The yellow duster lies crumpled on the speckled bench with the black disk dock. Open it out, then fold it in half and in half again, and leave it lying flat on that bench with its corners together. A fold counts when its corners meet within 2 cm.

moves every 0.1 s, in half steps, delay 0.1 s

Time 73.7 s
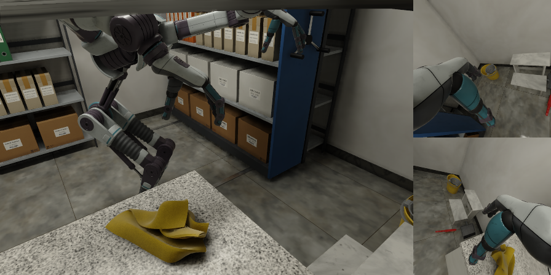C529 R485571410501600500598499483119t521486652i530630654m506630655e364470454 L571553528500600500402500518119t522514652i530370654m506370654e537529644

hold
R500502500 L500502500
Re503494497 Le500498502
Re504488493 Le499492502
Re506482490 L500500500e499488504
Re507480488 Le497486505
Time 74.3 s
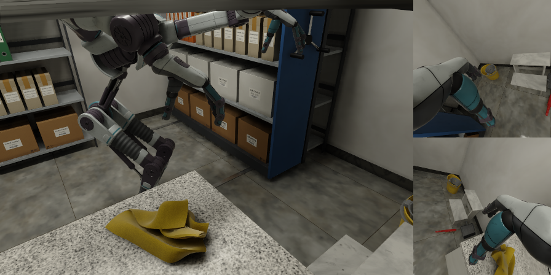C529 R485571410501600500598499483119t521486652i530630654m506630655e365469453 L571553528500600500402500518119t522514652i530370654m506370654e537528645

Re509476488 L500504500e497484505
Re511474487 Le497482505
Re511472485 Le497482505
Re511472485 Le497480505
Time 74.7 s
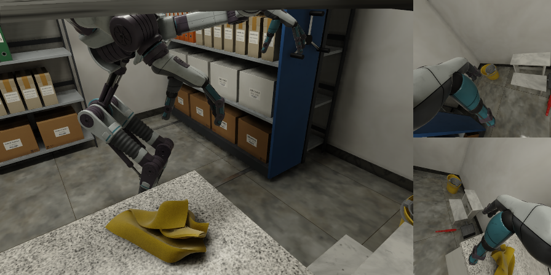C529 R485571410501600500598499483119t521486652i530630654m506630655e367462450 L571553528500600500402500518119t522514652i530370654m506370654e536524646

Re511472485 L500500500e497478505
Re511474485 Le497480505
Re511476487 L500498500e497480505
R500500500e510478489 Le497484503
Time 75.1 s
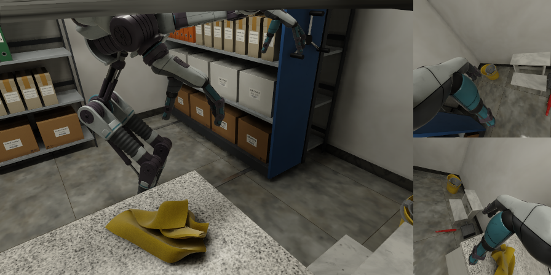C529 R485571410501600500598499483119t521486652i530630654m506630655e369458448 L571553528500600500402500518119t522514652i530370654m506370654e535520646

Re506482492 Le497488503
R500496500 L500498500
hold
hold
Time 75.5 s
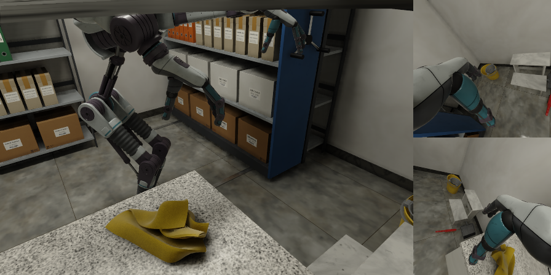C529 R485571410501600500598499483119t521486652i530630654m506630655e370455446 L571553528500600500402500518119t522514652i530370654m506370654e535518647

R500498500
hold
hold
R495504489500504500500t500502501i500498501m500498500 L500500500
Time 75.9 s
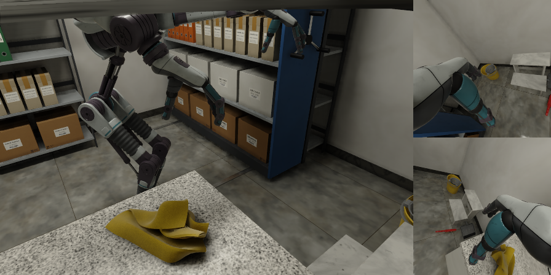C529 R485571410501600500598499483119t521486652i530630654m506630655e370455446 L571553528500600500402500518119t522514652i530370654m506370654e535518647

R490508476500510500500t500505501i500494501m500494500e513488503
R481512455500516500500t500508501i500492501m500491500e522482505
R475516436500522500500t500510501i500491500m500490500
R469522423500528500500t500510500i500491500m500490500
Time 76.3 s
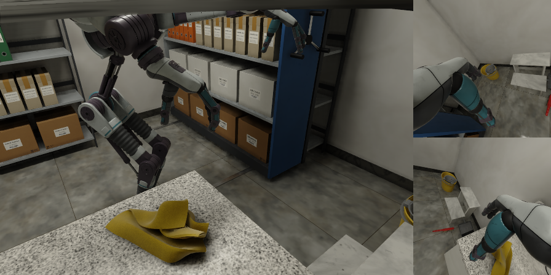C529 R482573403501600500597499474108t522494653i530622655m506623654e372453447 L571553528500600500402500518119t522514652i530370654m506370654e535517647

R466524418498530500500t500511500i500490500m500489500e540486503
R466522416498530500500t500511500i500490500m500489500e548484503
R468522417499532502500t500511500i500489500m500489500e547492499
R468524417499532502500t500511500i500490500m500489500e548498495
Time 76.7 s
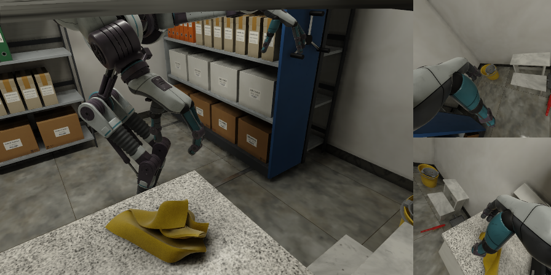C529 R475577386501600501589500454081t522507653i530608655m506609654e379451446 L571553528500600500402500518119t522514652i530370654m506370654e535517647

R466524418498530500500t500510500i500491500m500495500e547502491
R467522420498530500500t500505500i500496500m500498500e547502491
R471520429498526500500t500498500i500499500m500499500e543506490
R479514447498520500500t500499500i500498500m500496500e533506492
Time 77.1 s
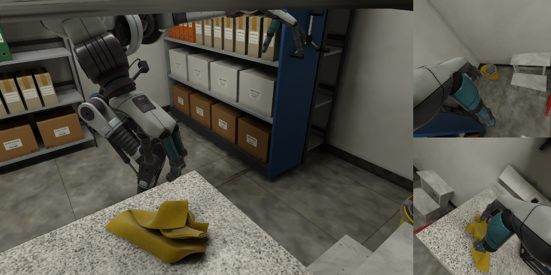C529 R468582369500600501576501435062t522518653i530599655m506601655e388452444 L571553528500600500402500518119t522514652i530370654m506370654e535517647

R488510466498514500500t500503500i500497500m500499500
R494504485t501515498i500490499m500496499
Rt500502500i500500499m500498500
Ri500503500
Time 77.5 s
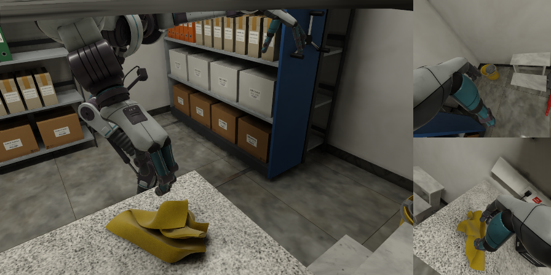C529 R466584362500600501571500429050t522524653i530592654m506598654e393453443 L571553528500600500402500518119t522514652i530370654m506370654e535517647

hold
R500502500t500497500m500501500
R506510499500502500500t500498500i500501500
R514520499500506500500
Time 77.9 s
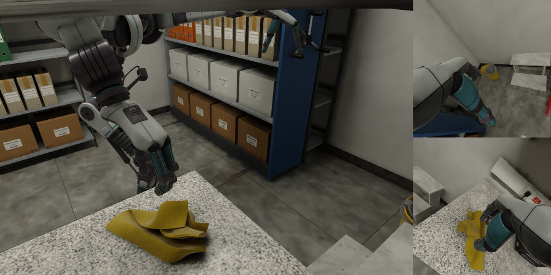C529 R466584362500600500571500429058t521519653i530597655m506598654e393453443 L571553528500600500402500518119t522514652i530370654m506370654e535517647

R528536497500510500500
R539550499498512500500
R539558499498512500500
R534558498500510500500
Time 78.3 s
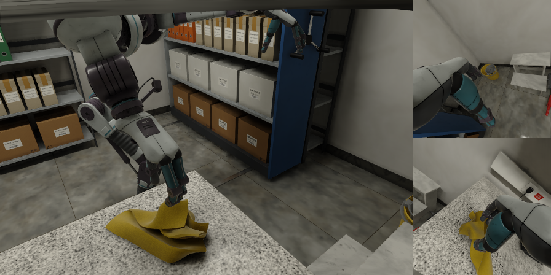C529 R472593362500600500565500424060t521518653i530598655m506598654e403455441 L571553528500600500402500518119t522514652i530370654m506370654e535517647

R522552499500508500500
R512546499
R506540501
R504536501e495528481
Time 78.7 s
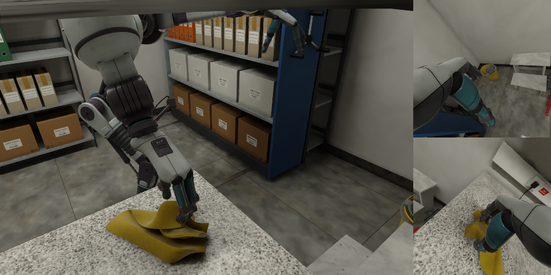C529 R477604362500600500562501421060t521518653i530598655m506598654e414461438 L571553528500600500402500518119t522514652i530370654m506370654e535517647

R502526500
R502518500
R502508500
hold
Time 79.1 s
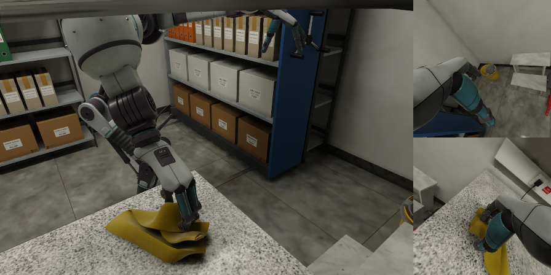C529 R477609362500600500562500421060t521518653i530598654m506598654e413466435 L571553528500600500402500518119t522514652i530370654m506370654e535518647

hold
Ri500501500
Rt500503500i500498500m500498500
Rt500506500i500495500m500495500
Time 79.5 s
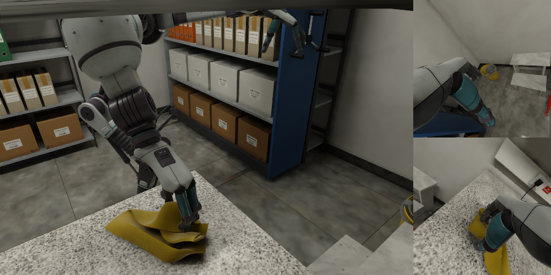C529 R477609362500600500562500421059t521518653i530598654m506598654e413466434 L571553528500600500402500518119t522514652i530370654m506370654e535518647

hold
Rt500505500i500495500m500495500
Rt500504500i500495500m500495500
Rt500504500i500495500m500495500
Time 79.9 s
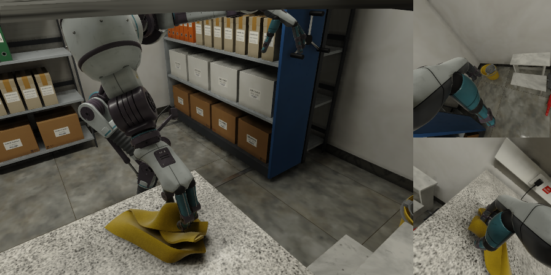C529 R477609362500600500562500421048t522524653i530592655m506592654e413466434 L571553528500600500402500518119t522514652i530370654m506370654e535518647

Rt500504500i500495500m500495500
Rt500504500i500495500m500495500
Rt500505500i500495500m500495500
Rt500505500i500495500m500495500
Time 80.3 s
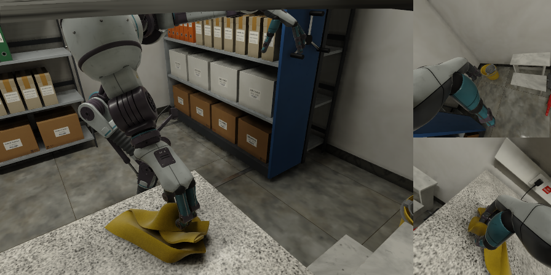C529 R477609362500600500562500421037t522529654i530585655m506586654e413466434 L571553528500600500402500518119t522514652i530370654m506370654e535518647

Rt500505500i500495500m500495500
Rt500505500i500495500m500495500
Rt499505500i500495500m500495500
Rt499506500i500495500m500495500
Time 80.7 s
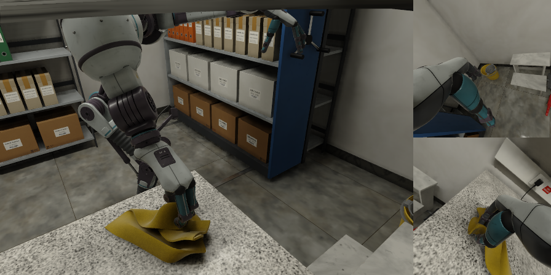C529 R477609362500600500562500421025t522534654i530579655m506580655e413466434 L571553528500600500402500518119t522514652i530370654m506370654e535518647

Rt500506500i500495500m500494500
Rt500506500i500494500m500494500
Rt500507499i500494499m500494499
Rt500508499i500493499m500493499
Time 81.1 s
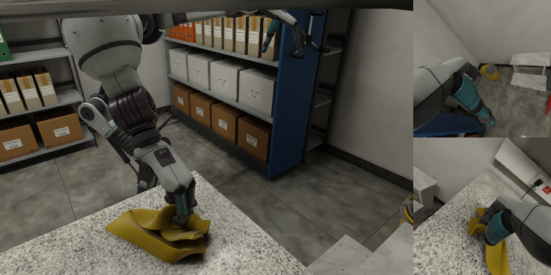C529 R477609362500600500562500421015t521539654i530574655m506575655e413466434 L571553528500600500402500518119t522514652i530370654m506370654e535518647

Rt500503499i500494500m500493499
Ri500495500m500494499
Ri500493499m500493499
Ri500493499m500493499
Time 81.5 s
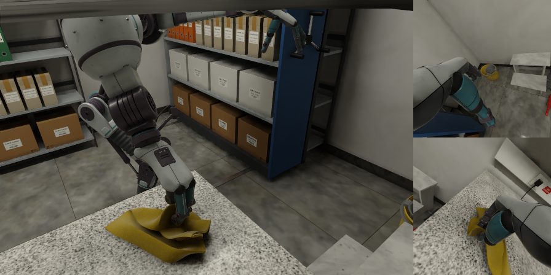C529 R477609362500600500562500421009t521539654i530568655m506570655e413466434 L571553528500600500402500518119t522514652i530370654m506370654e535518647

Ri500493499m500498499
Rt501507499i500497499m500496498
Rt502519495i499490496m501493496
Rt503530490i499484492m501489495
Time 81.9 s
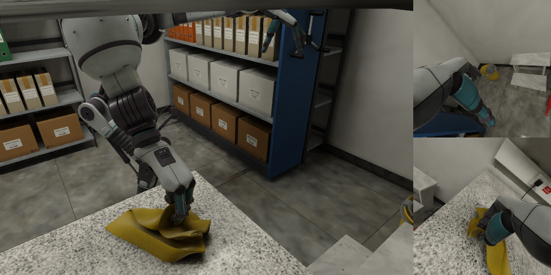C529 R477609362500600500562500421008t521538654i530565655m506568655e413466434 L571553528500600500402500518119t522514652i530370654m506370654e535518647

Rt504535487i499479490m501487494
hold
Rt504532488
hold
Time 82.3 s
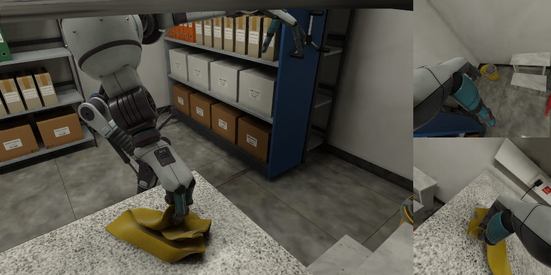C529 R477608362500600500562500421004t519542653i525565654m506567655e413466435 L571553528500600500402500518119t522514652i530370654m506370654e535518647

Rm501487494
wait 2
R499492504t506533487
R498478509
R498458517500500498500
R496442526497500497500
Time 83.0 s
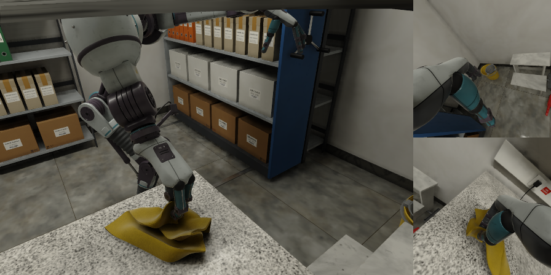C529 R477606363500600500562500421003t519542653i525565654m506566655e413464436 L571553527500600500402500518119t522514652i530370654m506370654e535518647

R493434539492500494500
R491434547490500492500
R490440552488500491500i503479491
R491448549488500491500
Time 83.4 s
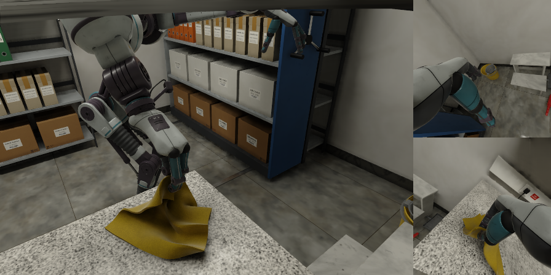C529 R476592371505600494561492421003t519542653i526565654m506566656e405454443 L571553528500600500402500518119t522514652i530370654m506370654e535518647

R493462539490500492500
R496476526492500494500i494480491
R499490513
hold
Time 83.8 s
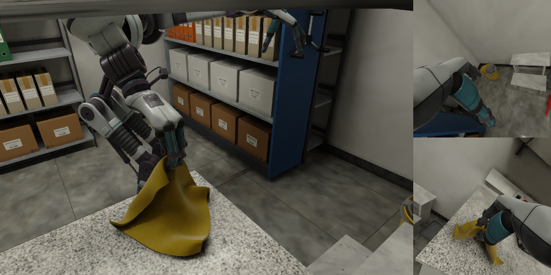C529 R475584378511598486560482422003t521542653i533564655m506567656e394448448 L571553528500600500402500518119t522514652i530370654m506370654e535518647

Ri496479490m500486493
hold
hold
hold
hold
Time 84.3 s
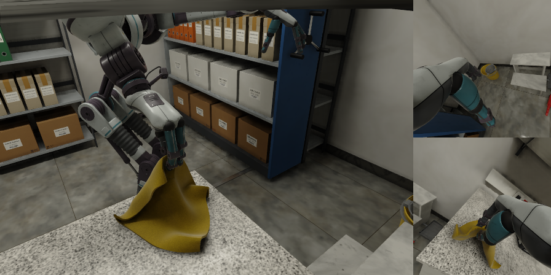C529 R475584378511598486560483422003t521542653i533564655m505567656e394448448 L571553528500600500402500518119t522514652i530370654m506370654e535518647

R500500500i495479491
hold
Rt504534487
hold
Ri495479490m502486493
R497506507498500499500
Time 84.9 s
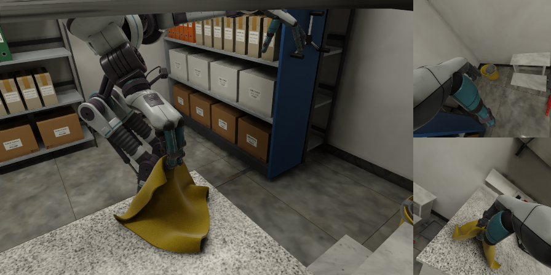C529 R475584378511598486561483422003t521541654i533563655m505566656e394448448 L571553528500600500402500518119t522514652i530370654m506370654e535518647

R495514515495500497500
R491524531490500494500
R487532542488500491500
R487540550485500487500
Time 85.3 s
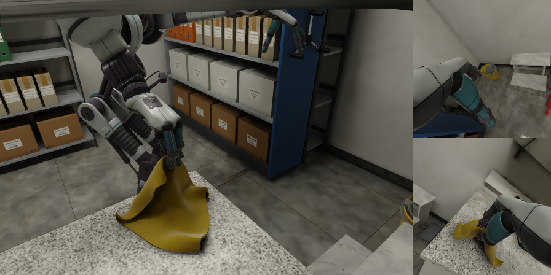C529 R473588383514597481560477423003t521541654i531564655m506566656e390450446 L571553528500600500402500518119t522514652i530370654m506370654e535518647

R487546550485500487500
R489550550485498487500
R488554546485500489500e473568457
R489554542487500489500e488566458
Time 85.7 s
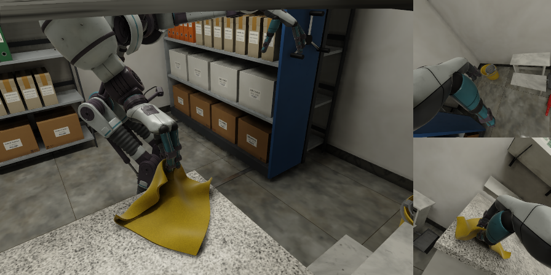C529 R471597393523593471557463427003t521542654i531564655m506567656e378462438 L571553528500600500402500518119t522514652i530370654m506370654e535518647

R490550537488500491500
R494538528490500494500 L500500500
R496526517495500495500
R498512509
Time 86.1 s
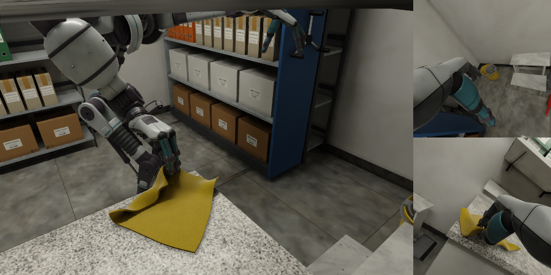C529 R470606399528589463555454430003t521542653i531564655m506567656e376475430 L571553527500600500402500518119t522514652i530370654m506370654e535517647

hold
hold
hold
hold
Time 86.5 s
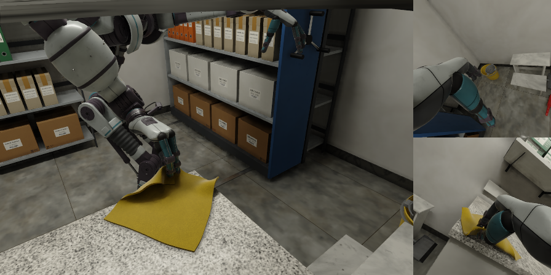C529 R469606400529588463554453430003t521542653i531564655m506567656e376477429 L571553528500600500402500518119t522514652i530370654m506370654e535517647

hold
hold
hold
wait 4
R501494496503500503500
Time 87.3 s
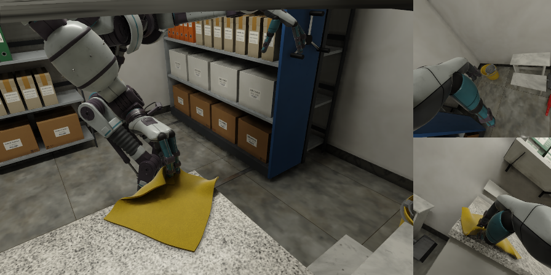C529 R469606400529588463554453430003t521542653i531564655m506567656e376477429 L571553528500600500402500518119t522514652i530370654m506370654e535517647

R502484491508500506500
R505468486515500513500
R508452482520500516500
R509442475523500519500e539402561
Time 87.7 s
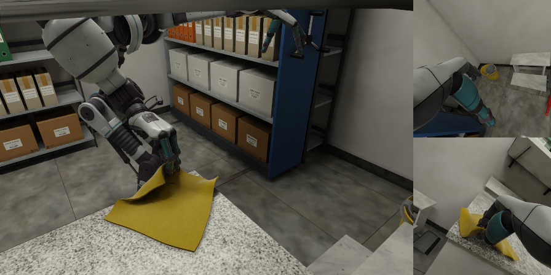C529 R470602398523593470557462427003t521542654i531564655m506567656e376471432 L571553527500600500402500518119t522514652i530370654m506370654e535517647

R509442469525500521500e563398567
R516444461527500520500
R519448457527500520500
R518452453528500522500
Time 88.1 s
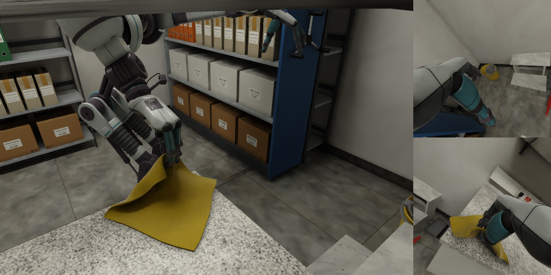C529 R472591392509599488561485422003t521541654i531564655m506566656e388451445 L571553528500600500402500518119t522514652i530370654m506370654e535517647

R520456454525500521500
R524466461522500515500
R518480465520500514500e580498518
R514490464518500516500e550514496
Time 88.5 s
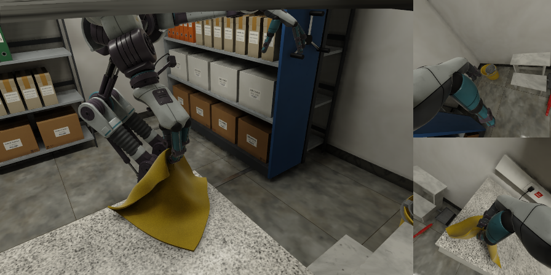C529 R476583384496600506562507422003t521541654i531563655m506566656e414440457 L571553528500600500402500518119t522514652i530370654m506370654e535517647

R512496456521502520500e554526485
R518502455521502518500e559536480
R519504467517500512500e547532483 L502502500
R514504480510500508500e532524486
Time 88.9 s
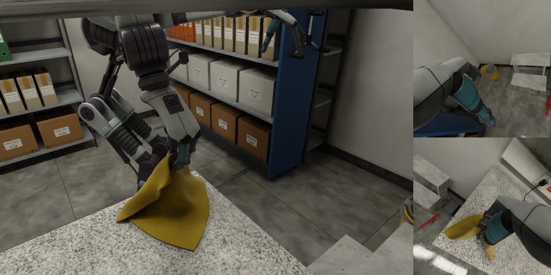C529 R478583376484596521559527424003t521540654i531563655m506565655e426445455 L571553527500600500402500518119t522514652i530370654m506370654e535517647

R506500490505500503500
R500498498
hold
hold
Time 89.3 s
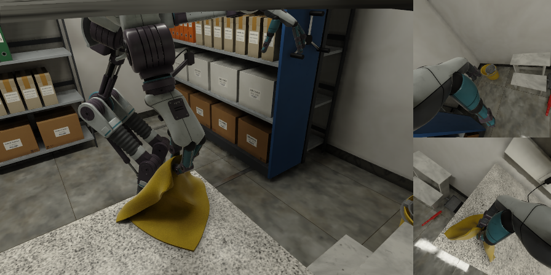C529 R479583374481595525559531425003t521540654i531563655m506565655e430449453 L571553528500600500402500518119t522514652i530370654m506370654e535517647

hold
hold
hold
L487504489497504497500t500498501i500502501m500502500
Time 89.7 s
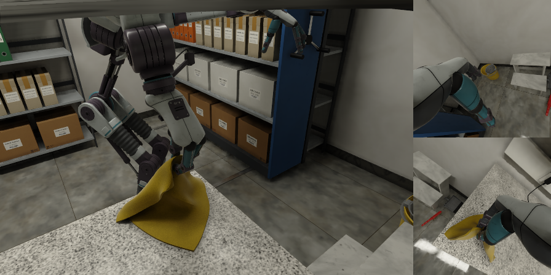C529 R480583374481595524559531425003t521540654i531563655m506565655e430449453 L571553528500600500402500518119t522514652i530370654m506370654e535517647

L471512474496510493500t500495501i500505501m500506500
L450524452493520487500t500492501i500508501m500509500
R500500500500500502500 L433534436488526482500t500491501i500509500m500510500e503526487
L421540426487530478500t500490500i500510500m500510500e504530481
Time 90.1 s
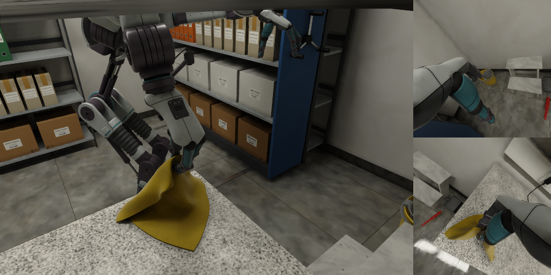C529 R480583375481595524559531425003t521540654i531563655m506565655e430449453 L562557518508599494405510530105t522505653i530380655m506379654e535521645

L418540423484532477500t500490500i500510500m500510500e503532479
L416542423484534477500t499489500i500510500m500511500e502538475
L416540421485534479500t499489500i500510500m500511500e501542469
L416542421485532479500t500489500i500510500m500511500e501546463
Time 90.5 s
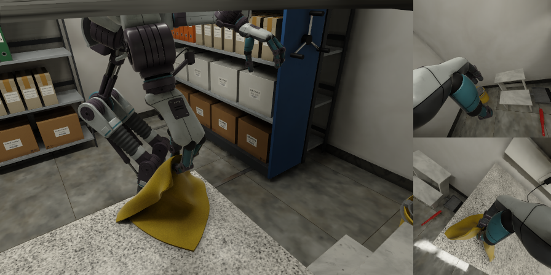C529 R479583375481595524558531425003t521540654i531563655m506565655e430449453 L547564503521596482416527548082t521493653i530391655m506391654e536526641

L418544421484532477500t500490500i500510500m500511500e501550461
L416546423484534477500t500491500i500511500m500511500e499552459
L418542423483534479500t500491500i500511500m500511500e494554458
L422542422483532479500t500491500i500505500m500505500e491560455
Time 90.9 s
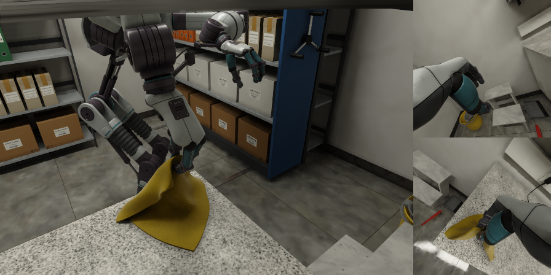C529 R480583374481595524558531425003t521540654i531563655m506565655e430449454 L530573486530589466436545562055t521481653i530405655m506405654e536536632

L423544419481532480500t500498500i500505500m500505500e489564453
L427546417479530482500t500497500e485574452
L434546413478530487500m500501500e481582455
L436546410477530489500t501491499i500506499m500503500e474590453
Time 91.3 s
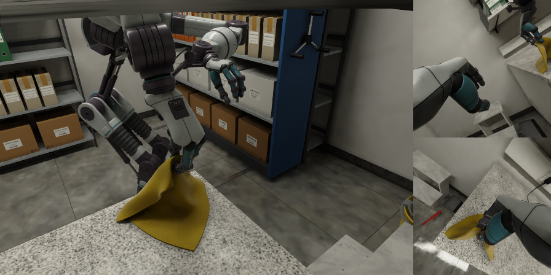C529 R479583374481595524558531425003t521540654i531563655m506565655e430449453 L512583465531578446460563567043t521475654i530412655m506411654e532552619

R500500500 L440548409475528489500t500498500i500501500m500501500e469596454
L440548409473528492500i500499500m499500500e460602452
L441548409473528492500m500499500e452608452
L444546412475526491500t500501500e444610454
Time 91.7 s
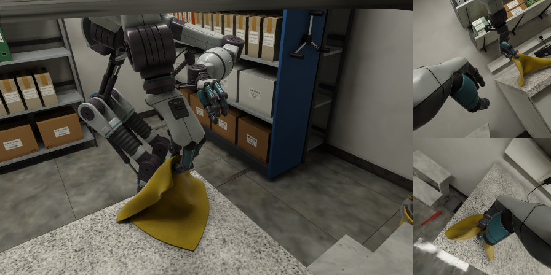C529 R479583374481595524558531425003t521540654i531563655m506565655e430449453 L499591448524567430476575562039t521472653i530413655m505412654e527567610

L448542420477524491500e434610456
L461532439482520494500e435604470
L474524461487512497500e441592483
L492514481494506499500e462560495
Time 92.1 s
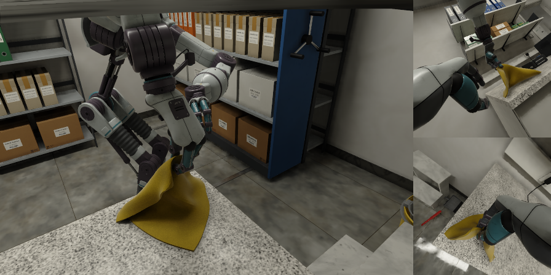C529 R479583374481595524558531425003t521540654i531563655m506565655e430449453 L489598432516555418490583554040t521472653i530412655m506412654e515587601

Le482526500
L504500499498500500500
hold
L500502500
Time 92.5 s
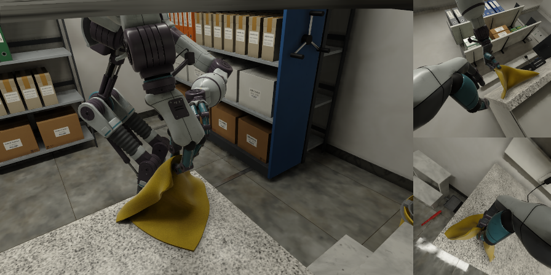C529 R479583374481595524558531425003t521540654i531563655m506565655e430448453 L488598431515553417491585553040t521472653i530412655m506412654e510595600

hold
hold
R499502504497500497500
R496508511492500494500
R491514523485500489500 L500500500
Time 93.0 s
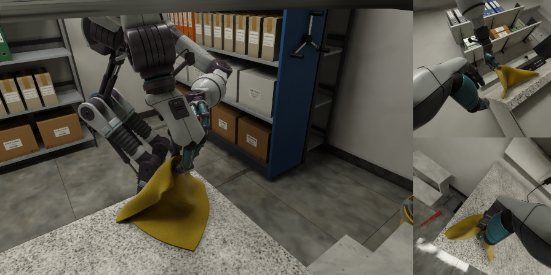C529 R480583375482595524559530425003t521540654i531563655m506565655e430448453 L488599431515553417491585552040t521472653i530412655m506412654e509596600

R491518531480500484500
R488522538475500479500
R486526538473500480500
R486528538473500480500e421504480
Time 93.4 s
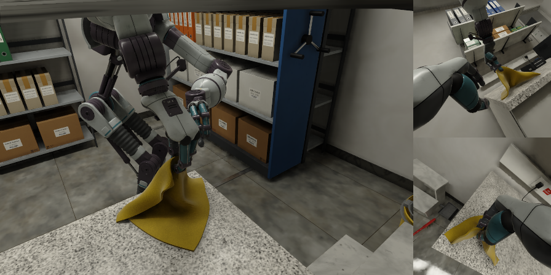C529 R478587380492599510561513422003t521541654i531563655m506566656e422445454 L488599431515553417491585552040t521472653i530412655m506412654e509596600

R489530540475500479500e400522460
R485536541475500479500e386542445
R487542540475498479500e382566433
R490550544475498479500e386590426
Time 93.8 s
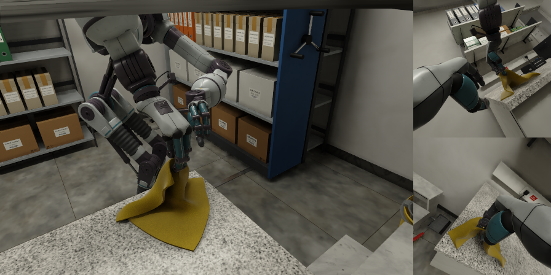C529 R476593387507599490561488422003t521541654i531563655m506566656e402448447 L488598431515553417491585552040t521472653i530412655m506412654e510596600

R492554545475500479500
R492554543475500479500
R493552539477500481500
R495540530482500486500
